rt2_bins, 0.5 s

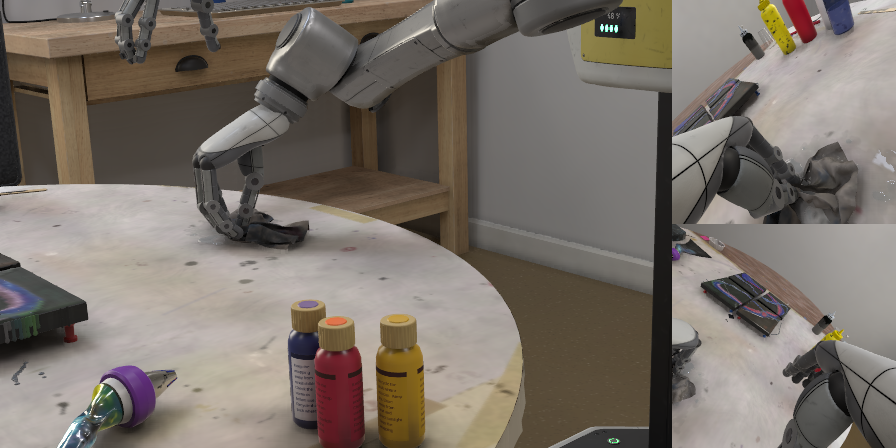R 548 -439 213, 0 0 -100, 100 0 0, 104, tips 9 -10 133, 25 112 135, 7 113 135, -11 113 131. L 606 -240 17, 0 0 -100, -93 37 0, 0, tips 17 -42 134, 27 -55 136, 5 -53 136, -11 -52 131. Camera 1280 832 357, -59 -76 -26, -78 62 -5

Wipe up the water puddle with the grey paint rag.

0 128 128 128 128 128 128 0 128 128 128 128 128 128 128 128 128 128 128 128 136 114 128 128 128 128 254 128 128 128 128 128 128 128 128 128 128 128 128
